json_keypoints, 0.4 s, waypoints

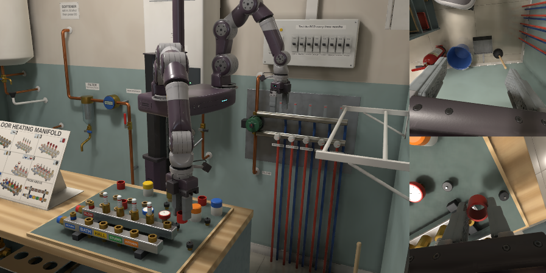R 444 -507 964, 1 -1 -100, 100 -9 1, 32. L 324 257 1153, 0 0 -100, 0 100 0, 94. Base. Camera 1166 -1248 1505, -62 73 -28, 76 65 0
{"right": {"points": [442.9, -505.6, 1084.3, 418.1, -504.5, 964.0, 469.6, -508.9, 964.5]}, "left": {"points": [324.4, 256.9, 1273.0, 324.1, 313.9, 1153.1, 324.0, 199.9, 1153.0]}, "base": [0.0, 0.0, 0.000]}

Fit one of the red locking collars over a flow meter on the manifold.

{"right": {"points": [365.5, -551.1, 1153.1, 345.7, -544.2, 1033.1, 385.2, -558.4, 1033.1]}, "left": {"points": [323.6, 256.7, 1273.4, 323.4, 313.7, 1153.4, 323.3, 199.7, 1153.4]}, "base": [0.0, -0.2, 0.000]}
